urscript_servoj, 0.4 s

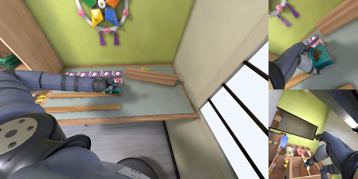R joints -1 14 -87 86 128 -44 155, -10 204 -26, 7 100 -1, -94 7 33, 96, tips 15 -12 123, 21 106 124, 4 106 125, -13 107 122, -28 104 102. L joints 76 79 -105 125 18 -65 97, 479 386 79, 17 8 -98, -88 -43 -19, 84, tips 15 3 125, 21 -100 126, 4 -92 126, -13 -97 122, -27 -96 107. Torso joints 734. Base. Head 26 49. Camera 120 35 603, 60 29 -75, 44 -90 0
servoj([-0.0138, 0.2498, -1.5249, 1.5095, 2.2402, -0.7714, 2.7063]) # right
rq_move(0) # right
set_thumb([0.015, -0.012, 0.123]) # right
set_index([0.021, 0.106, 0.124]) # right
set_middle([0.004, 0.106, 0.125]) # right
set_ring([-0.013, 0.107, 0.122]) # right
set_little([-0.028, 0.104, 0.102]) # right
servoj([1.3325, 1.3818, -1.8321, 2.1819, 0.3205, -1.1404, 1.6979]) # left
rq_move(33) # left
set_thumb([0.015, 0.003, 0.125]) # left
set_index([0.021, -0.100, 0.126]) # left
set_middle([0.004, -0.092, 0.126]) # left
set_ring([-0.013, -0.097, 0.122]) # left
set_little([-0.027, -0.096, 0.107]) # left
set_torso([0.734])
set_base([0.000, 0.000, 0.0000])
set_head([0.4504, 0.8486])

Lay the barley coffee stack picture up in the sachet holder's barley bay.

servoj([-0.0144, 0.2496, -1.5245, 1.5082, 2.2404, -0.7723, 2.7049]) # right
servoj([1.3728, 1.2801, -1.8273, 2.2141, 0.3507, -1.1427, 1.6225]) # left
rq_move(72) # left
set_thumb([0.019, -0.036, 0.123]) # left
set_index([0.019, -0.078, 0.129]) # left
set_middle([0.004, -0.088, 0.126]) # left
set_ring([-0.013, -0.096, 0.122]) # left
set_little([-0.028, -0.098, 0.106]) # left
set_base([0.000, 0.000, -0.0001])
